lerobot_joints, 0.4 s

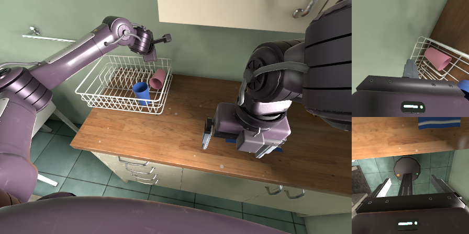R joints 161 29 -120 137 -48 47 -160, 296 -84 298, 0 0 -100, 0 -100 0, 110. L joints 77 40 -71 77 -48 -39 30, 758 231 229, 78 6 -62, -59 -26 -76, 0. Torso joints 800. Camera 128 14 621, 58 10 -81, 18 -98 0
{"right_j1.pos": 161.2, "right_j2.pos": 28.8, "right_j3.pos": -120.5, "right_j4.pos": 137.3, "right_j5.pos": -48.4, "right_j6.pos": 46.9, "right_j7.pos": -160.5, "right_grip.pos": 100, "left_j1.pos": 77.3, "left_j2.pos": 40.4, "left_j3.pos": -71.1, "left_j4.pos": 77.4, "left_j5.pos": -48.4, "left_j6.pos": -38.6, "left_j7.pos": 29.9, "left_grip.pos": 0, "t1.pos": 799.7}

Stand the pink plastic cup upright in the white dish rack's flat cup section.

{"right_j1.pos": 161.3, "right_j2.pos": 28.9, "right_j3.pos": -120.4, "right_j4.pos": 137.2, "right_j5.pos": -48.5, "right_j6.pos": 47.1, "right_j7.pos": -160.5, "right_grip.pos": 100, "left_j1.pos": 62.1, "left_j2.pos": 30.3, "left_j3.pos": -51.7, "left_j4.pos": 74.2, "left_j5.pos": -50.9, "left_j6.pos": -59.6, "left_j7.pos": 10.5, "left_grip.pos": 0, "t1.pos": 799.5}
